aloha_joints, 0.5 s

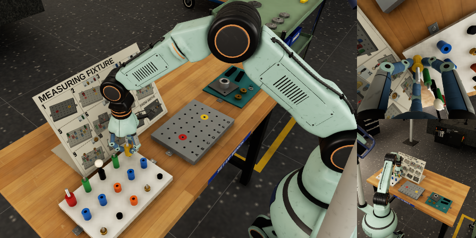R joints -23 40 82 -4 50 -96, 521 231 908, 0 0 -100, -53 85 0, 19, tips 0 -16 146, 17 11 146, -15 9 146. Torso joints 281. Base. Camera 4 610 1619, 45 -57 -69, -78 -63 1
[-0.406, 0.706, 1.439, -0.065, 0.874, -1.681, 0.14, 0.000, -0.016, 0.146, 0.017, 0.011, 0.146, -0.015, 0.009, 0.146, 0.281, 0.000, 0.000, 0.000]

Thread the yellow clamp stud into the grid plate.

[-0.309, 0.545, 1.605, -0.049, 0.863, -1.869, 0.03, 0.000, 0.000, 0.139, -0.003, -0.003, 0.135, 0.003, -0.002, 0.135, 0.281, 0.000, 0.000, 0.000]
